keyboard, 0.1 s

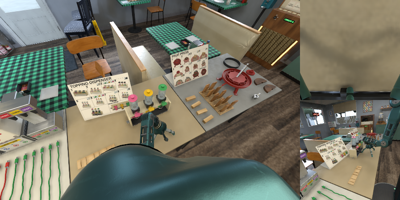R 62 836 282, 2 100 -3, -100 2 7, 148, tips 0 -109 135, 94 54 138, -94 54 138. Base. Head -25 55. Camera 847, 0 82 57, 100 0 0

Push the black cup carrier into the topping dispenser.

-
